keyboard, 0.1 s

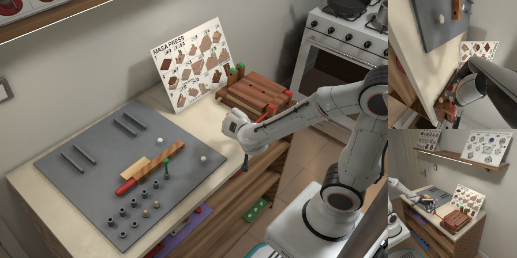R 216 990 989, 54 58 61, -80 12 59, 4, tips 22 48 176, 22 83 178, 10 64 89, -15 61 80, -31 59 72. Base. Camera 1070, 0 71 71, 100 -1 0

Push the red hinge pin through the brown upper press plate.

> d1 k1 x4
